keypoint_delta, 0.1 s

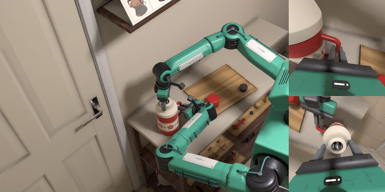R -61 1398 1167, 0 100 -1, -22 -1 -97, 78. L 9 1528 1234, -64 47 61, 69 0 72, 12. Base. Camera 1619, -9 75 65, 99 12 0

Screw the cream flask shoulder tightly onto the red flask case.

R501500499451499500546501501 L501499500495500496502500503 B500500500
